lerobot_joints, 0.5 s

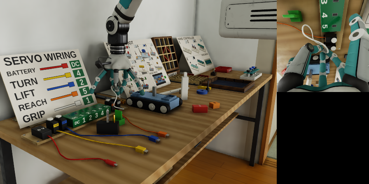R joints -10 62 80 0 37 53, 664 111 90, 1 1 -100, 73 -69 0, 11, tips 0 -13 146, 98 -32 140, 9 14 147, -7 9 145, -98 -32 140. Torso joints 799. Base. Camera -129 661 342, 75 -61 -26, -64 -77 0
{"j1.pos": -10.2, "j2.pos": 62.0, "j3.pos": 79.9, "j4.pos": 0.5, "j5.pos": 37.5, "j6.pos": 53.1, "grip.pos": 7, "thumb_x.pos": 0.0, "thumb_y.pos": -13.2, "thumb_z.pos": 146.4, "index_x.pos": 97.9, "index_y.pos": -31.7, "index_z.pos": 140.0, "middle_x.pos": 9.5, "middle_y.pos": 13.6, "middle_z.pos": 147.3, "ring_x.pos": -7.0, "ring_y.pos": 8.8, "ring_z.pos": 145.1, "little_x.pos": -98.0, "little_y.pos": -31.7, "little_z.pos": 140.0, "t1.pos": 798.7, "forward.pos": 0.0, "left.pos": 0.0, "turn_left.pos": 0.0}

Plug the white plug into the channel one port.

{"j1.pos": -13.3, "j2.pos": 64.4, "j3.pos": 75.4, "j4.pos": 2.8, "j5.pos": 40.2, "j6.pos": 8.7, "grip.pos": 0, "thumb_x.pos": 0.0, "thumb_y.pos": -8.4, "thumb_z.pos": 143.5, "index_x.pos": 93.6, "index_y.pos": -30.2, "index_z.pos": 142.4, "middle_x.pos": 5.5, "middle_y.pos": 7.5, "middle_z.pos": 144.3, "ring_x.pos": -5.0, "ring_y.pos": 7.7, "ring_z.pos": 144.1, "little_x.pos": -95.0, "little_y.pos": -30.7, "little_z.pos": 142.0, "t1.pos": 798.7, "forward.pos": -0.2, "left.pos": -0.2, "turn_left.pos": 0.0}
